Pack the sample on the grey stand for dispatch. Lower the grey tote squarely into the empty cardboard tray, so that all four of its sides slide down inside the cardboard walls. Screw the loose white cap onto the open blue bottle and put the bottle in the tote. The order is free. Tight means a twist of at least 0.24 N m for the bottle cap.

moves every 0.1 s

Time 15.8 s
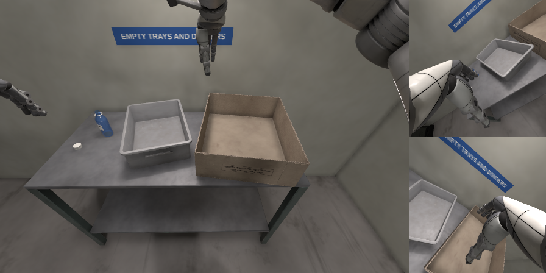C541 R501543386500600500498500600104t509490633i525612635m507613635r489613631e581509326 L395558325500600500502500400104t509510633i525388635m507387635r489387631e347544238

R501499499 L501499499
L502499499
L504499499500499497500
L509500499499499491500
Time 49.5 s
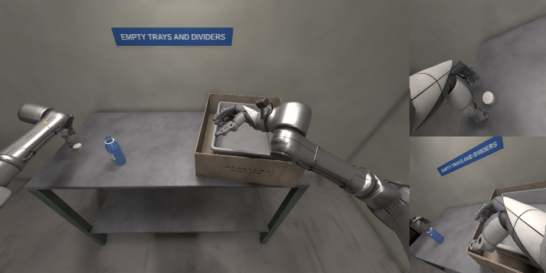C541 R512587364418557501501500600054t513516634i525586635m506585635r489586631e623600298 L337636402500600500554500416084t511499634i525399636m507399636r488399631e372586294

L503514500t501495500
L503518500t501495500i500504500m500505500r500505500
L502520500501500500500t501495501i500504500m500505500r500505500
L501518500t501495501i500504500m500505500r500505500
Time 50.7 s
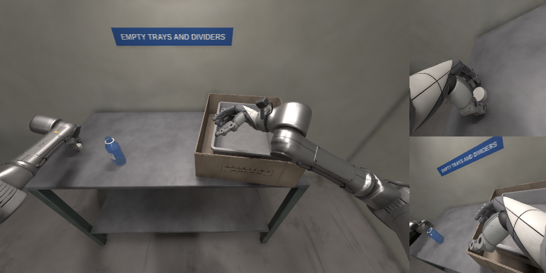C541 R512587364418557501501500600054t513516634i525586635m506585635r489586631e623600298 L337648403500600500554500416050t513483634i525415636m507419636r489418631e376592296

Lt501496500i500505500m500506500r500505500
Lt501496500i500506500m500506500r500505500
Lt501496500i500506500m500506500r500505500
Lt501496500i500506500m500506500r500505500
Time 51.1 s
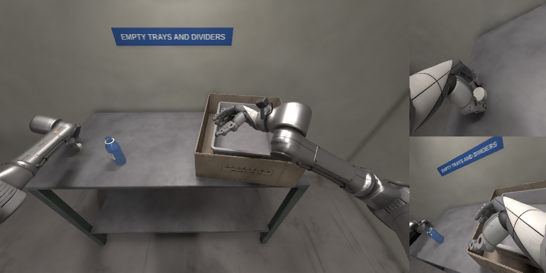C541 R512587364418557501501500600054t513516634i525586635m506585635r489586631e623600298 L337648403500600500554500416039t514479634i525421636m507426636r489424631e376592296

Lt501496500i500506500m500506500r500505500
Lt500499500i500506500m500501500r500505500
Lt500501500i500506500r500505500
Li500506500r500505500
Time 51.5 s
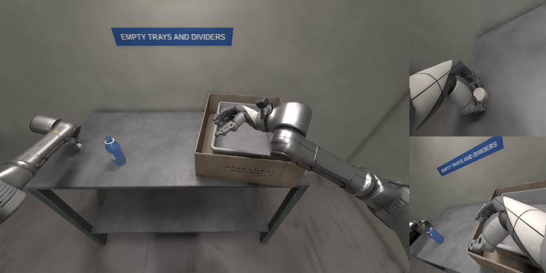C541 R512587364418557501501500600054t513516634i525586635m506585635r489586631e623600298 L337648403500600500554500416034t514478634i525429636m507428636r489431631e376592296

Li500506500r500505500
Li500506500r500505500
Lt501491499i500504499m500503499
L501497498t502478495i499509496m499507497
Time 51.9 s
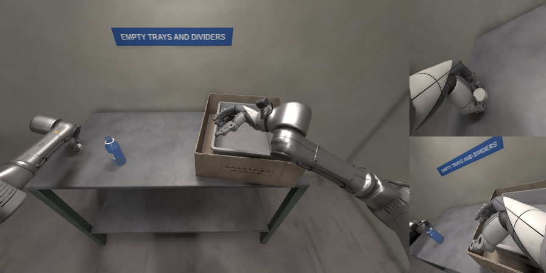C541 R512587364418557501501500600054t513516634i525586635m506585635r489586631e623600298 L337648403500600500554500416031t514478634i525433636m507429636r489436631e376592296

L501491498t503468491i498514494m499509496
L501483498t503470491i498516494e495492500
L501473499t503470491i497518493m500511496r500501500e493487500
L501464499t503469491i497519493m500512496
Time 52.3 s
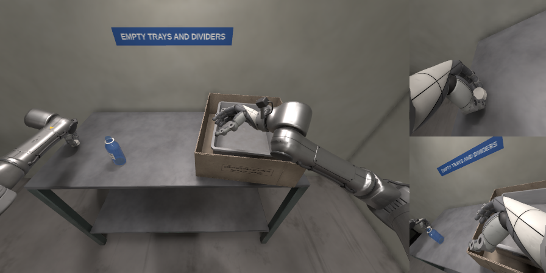C541 R512587364418557501501500600054t513516634i525586635m506585635r489586631e623599298 L337642402500600500554500416028t515474634i525433635m506429635r489437631e373588294

L502454499t503469490m500513496
L502449498t503469490
L504446497500501500500t503465488i497521492m500514495
L508446496t503463486i497523491m500514494
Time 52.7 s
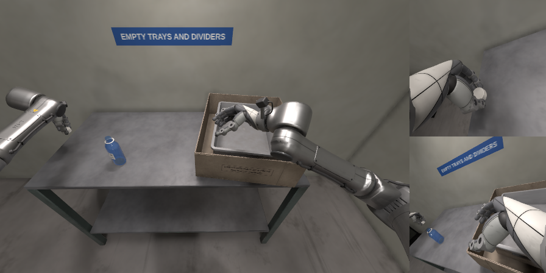C541 R512587364418557501501500600054t513516634i525586635m506585635r489586631e623599298 L339618402500600501553501415027t514474634i525433635m506429636r489437631e369580293

L517450493499501500500t503463486
L525453491499501500500t503463486m500515494
L534461487499502500500t503463486i496522491e492487494
L541470485t503463486
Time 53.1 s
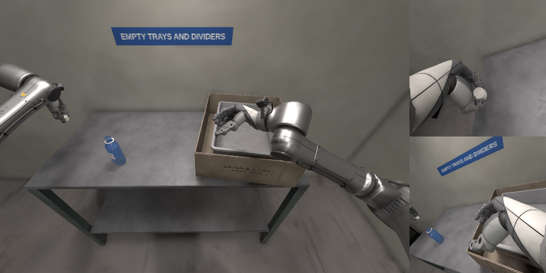C541 R512587364418557501501500600054t513516634i525586635m506585635r489586631e623599298 L350600398499600501552501415027t515474634i526433635m507429636r489437631e364573290

L545481482500502499500t503463486
L549488481t503463486
L551495480499501499500t503463486
L552499481499502499500t503463486
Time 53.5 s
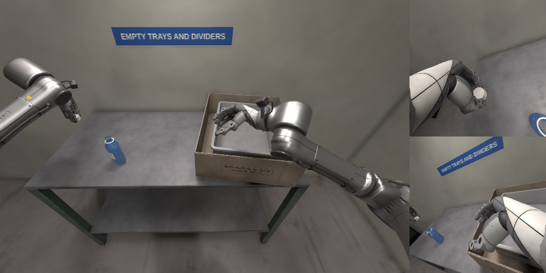C541 R512586364418557501501500600054t513516634i525586635m506585635r489586631e623599298 L368596391499600502551502414027t515474634i526433635m507429636r489437631e362574286

L552501481t503463486
L551501482t503463486
L545501484498501499500t503463486e507505508
L538501487498502500500t503463486
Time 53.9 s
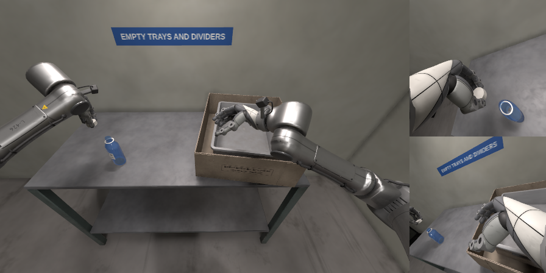C541 R512587364418557501501500600054t513516634i525586635m506585635r489586631e623600298 L391597383499600501549501413027t515474634i526433635m507429636r489437631e363578286

L530501490t503463486
L522500492t503463486
L512499495t503463486
L504499498500500499500t503463486
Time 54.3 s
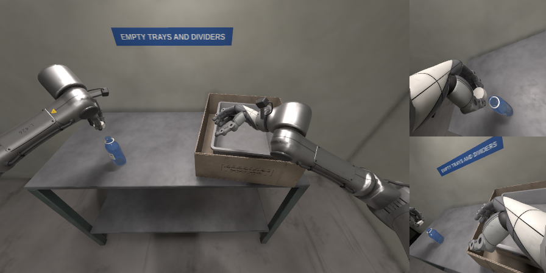C541 R512587364418557501501500600054t513516634i525586635m506585635r489586631e623600298 L398597381499600500548501412027t515474634i526433635m507429636r489437631e365580289

L501499499t503463486
Lt503463486m499515493
Lt503463486
L500502500498501498500t503463486
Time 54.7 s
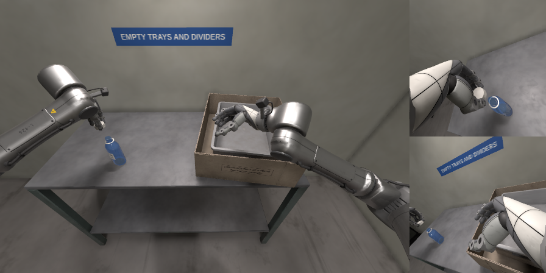C541 R512587364418557501501500600054t513516634i525586635m506585635r489586631e623600298 L398597381500600500548500412027t515474634i526433635m506429636r489437631e365580289

L499506501497501495500t503463486
L498510501495500493500t503463486
L498512501493500491500t503463486
L498513502493500489500t503463487
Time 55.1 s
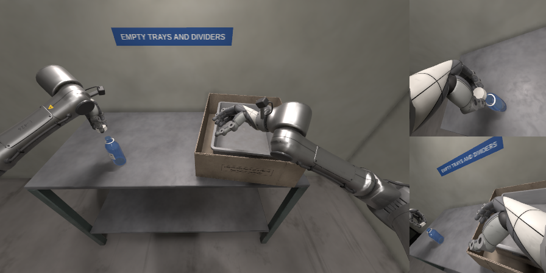C541 R512587364418557501501500600054t513516634i525586635m506585635r489586631e623600298 L398602382512599491547487413027t515474634i526433635m506429635r489437631e366581289

L498514502493500489500t503463487
L498514502492500489500t503463486
L498513502492500489500t503463486
L498511502493500490500t503463486
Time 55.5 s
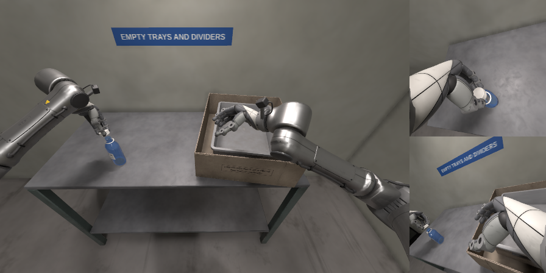C541 R512587364418557501501500600054t513516634i525586635m506585635r489586631e623600298 L398608382527594481543471415027t515474634i526434635m506429635r489437631e368583290

L498509502495500492500t503463486
L499508500497500496500t502463486
L500507499t502463486
L502504497t502463486
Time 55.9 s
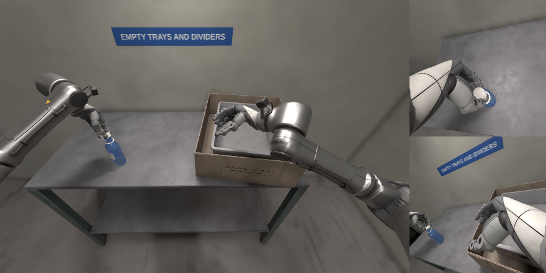C541 R512587364418557501501500600054t513516634i525586635m506585635r489586631e623600298 L397612383534591476541463417027t515474634i526434635m506429635r489437631e369584291

L504502496t502463486
L505500496t502463486
L506499496t502463486
L506499496t502463486
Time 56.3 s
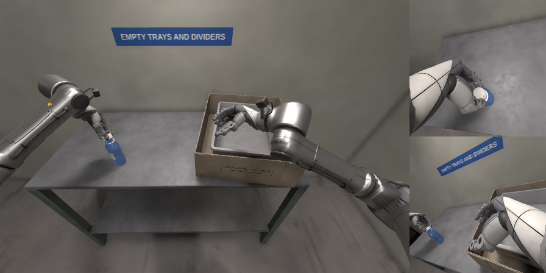C541 R512587364418557501501500600054t513516634i525586635m506585635r489586631e623600298 L399613382534591476541463417027t515474634i526434635m506429635r489437631e369585290

L506499495501500501500t502463487
L505498496504500506500t502463487
L505498496508500511500t502463487
L506498496510500514500t502463486
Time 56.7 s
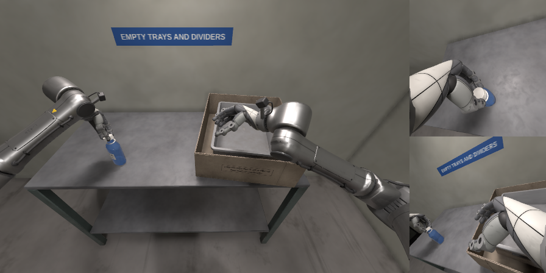C541 R512587364418557501501500600054t513516634i525586635m506585635r489586631e623600298 L401613380523596484544475414027t515474634i526434635m506429635r489437631e368586289

L506499496511500514500t502463486
L504500496511500514500t502463486
L503502497509500514500t502463487
L501504499506500510500t502463487
